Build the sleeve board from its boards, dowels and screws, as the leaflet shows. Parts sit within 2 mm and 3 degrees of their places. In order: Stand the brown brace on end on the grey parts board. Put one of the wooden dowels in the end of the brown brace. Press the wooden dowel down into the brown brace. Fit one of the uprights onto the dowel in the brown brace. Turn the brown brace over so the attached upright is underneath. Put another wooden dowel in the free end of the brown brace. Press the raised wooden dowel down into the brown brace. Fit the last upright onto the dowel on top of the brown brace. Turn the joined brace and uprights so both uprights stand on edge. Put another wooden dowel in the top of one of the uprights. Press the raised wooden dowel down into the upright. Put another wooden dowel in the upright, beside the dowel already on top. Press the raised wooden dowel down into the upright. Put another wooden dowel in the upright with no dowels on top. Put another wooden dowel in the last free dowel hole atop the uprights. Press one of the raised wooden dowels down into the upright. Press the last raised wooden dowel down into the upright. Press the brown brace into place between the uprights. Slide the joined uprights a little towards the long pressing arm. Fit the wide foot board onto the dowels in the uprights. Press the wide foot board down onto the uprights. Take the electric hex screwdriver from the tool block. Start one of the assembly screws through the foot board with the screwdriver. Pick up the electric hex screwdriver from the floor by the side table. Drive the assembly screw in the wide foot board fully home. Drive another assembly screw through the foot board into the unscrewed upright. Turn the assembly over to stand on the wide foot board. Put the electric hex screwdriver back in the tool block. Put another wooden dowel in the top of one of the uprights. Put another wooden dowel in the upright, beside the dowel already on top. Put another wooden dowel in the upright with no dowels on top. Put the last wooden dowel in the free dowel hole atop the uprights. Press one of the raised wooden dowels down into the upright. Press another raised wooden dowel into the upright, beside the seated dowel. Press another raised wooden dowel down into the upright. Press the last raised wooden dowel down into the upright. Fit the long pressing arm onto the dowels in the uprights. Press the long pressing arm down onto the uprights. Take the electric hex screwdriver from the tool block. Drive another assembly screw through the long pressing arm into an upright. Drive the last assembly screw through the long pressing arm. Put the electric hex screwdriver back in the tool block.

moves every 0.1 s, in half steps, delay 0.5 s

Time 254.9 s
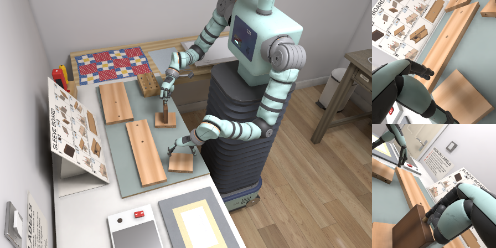C545 R482722504492593464449465421000t518537568i514543605m505536563e520714601 L503732439502600501600498499081t513511603i518411604m504411606e587718463

Ri500502500
Ri500502500
Ri500501500
Ri500501499
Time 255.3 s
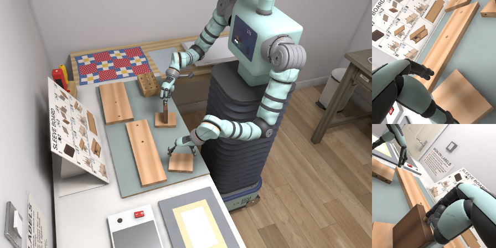C545 R482722504492593463449465421000t518537568i514544606m505536563e520714602 L504732439502600501600498499081t513511603i518411604m504411606e587718463

Ri500501499
Ri500501499
Ri500501499
Ri500500499
